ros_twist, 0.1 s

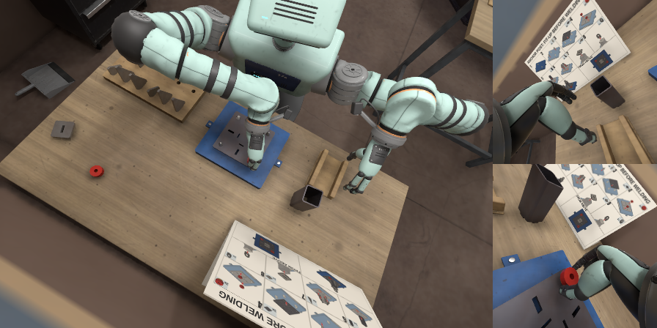R 463 40 63, 0 0 -100, 97 23 0, 23, tips 13 16 104, 12 64 105, 5 37 58. L 449 276 182, 0 0 -100, -99 -13 0, 68, tips 13 1 104, 17 -79 105, 3 -80 105. Base. Camera 696 20 690, -32 1 -95, -33 94 12

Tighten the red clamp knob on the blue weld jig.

right_twist: {linear: {x: 0.003, y: -0.002, z: -0.006}, angular: {x: 0.00, y: 0.00, z: 0.00}}
right_gripper: {position: 0.017}
right_thumb: {thumb_x: -0.065, thumb_y: 0.037, thumb_z: 0.000}
right_index: {index_x: 0.065, index_y: -0.039, index_z: 0.000}
right_middle: {middle_x: 0.000, middle_y: 0.000, middle_z: 0.000}
left_twist: {linear: {x: 0.000, y: 0.000, z: 0.000}, angular: {x: 0.00, y: 0.00, z: 0.00}}
left_gripper: {position: 0.068}
left_thumb: {thumb_x: 0.000, thumb_y: 0.000, thumb_z: 0.000}
left_index: {index_x: 0.000, index_y: 0.000, index_z: 0.000}
left_middle: {middle_x: 0.000, middle_y: 0.000, middle_z: 0.000}
cmd_vel: {linear: {x: 0.000, y: 0.000}, angular: {z: 0.00}}
